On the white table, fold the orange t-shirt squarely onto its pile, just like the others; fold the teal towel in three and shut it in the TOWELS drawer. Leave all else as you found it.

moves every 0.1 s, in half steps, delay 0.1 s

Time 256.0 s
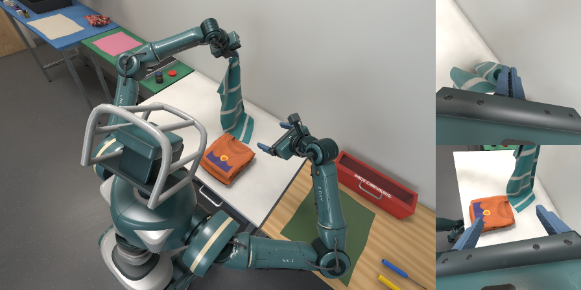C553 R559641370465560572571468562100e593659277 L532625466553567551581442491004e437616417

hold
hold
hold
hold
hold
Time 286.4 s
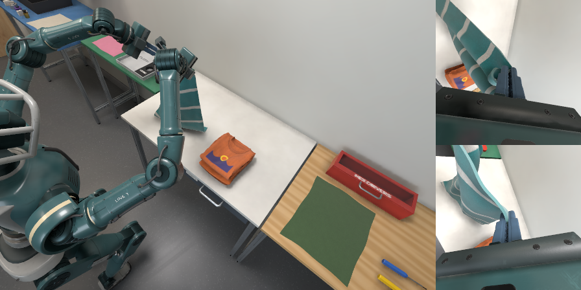C553 R485621425518564575556431545003e477630323 L455621450568565534547426549004e349613423

L494500505
L493500507500500500509
L493500507
L493500507
L491500507
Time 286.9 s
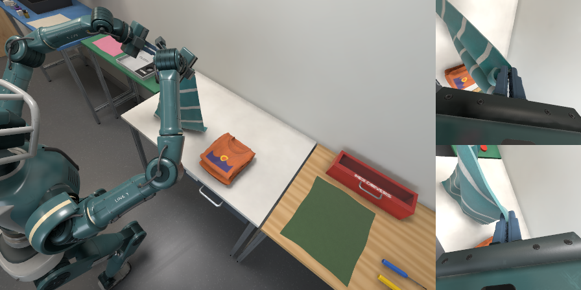C553 R485621425518564575556431545003e477630323 L454621451568565534546426550005e348614424

L491500507
L491500507
L491500507
L491500507498498500500
L493498507
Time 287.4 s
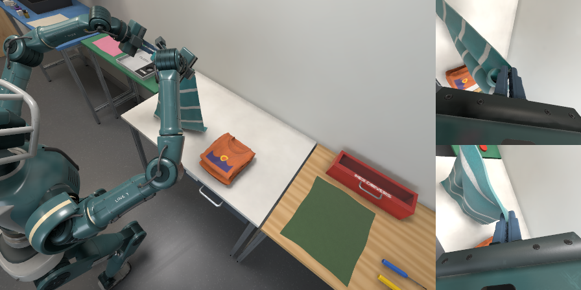C553 R485621425518564575556431545003e477630323 L451621453568565534546426550005e346614425

L493498507
L491500507
L491500507
L491500507
L491500507
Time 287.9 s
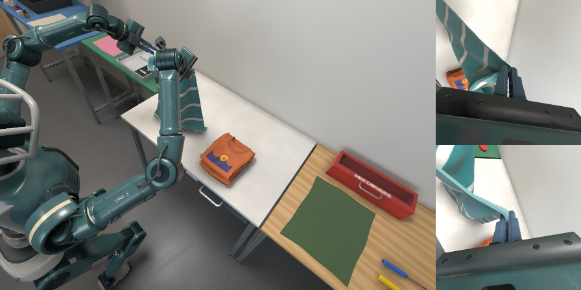C553 R485621425518564575556431545003e477630323 L449621455568565534546427551005e344614426

L491500507
L493500507
L493500507498500498500
L491500507
L491500507
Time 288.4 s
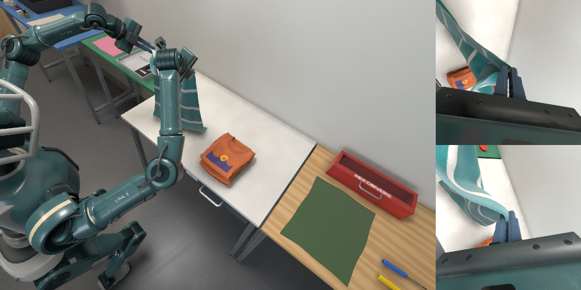C553 R485621425518564575556431545003e477630323 L446621457568565533545427551005e342615427

L493500507
L494500505
hold
hold
hold
